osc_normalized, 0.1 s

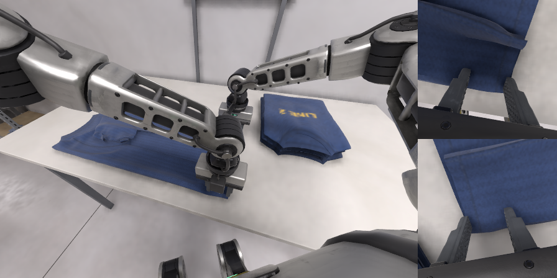R 487 -208 20, 0 0 -100, 51 86 0, 45. L 279 -89 21, 0 1 -100, -51 -86 0, 45. Base. Head -14 46. Camera 118 -20 403, 68 -17 -72, -25 -97 0

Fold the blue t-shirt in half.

[-0.002, 0.002, -0.015, 0.000, 0.000, 0.000, 0.18, -0.003, 0.001, -0.015, -0.006, 0.002, 0.000, 0.17, 0.000, 0.000, 0.000, 0.000, 0.000]
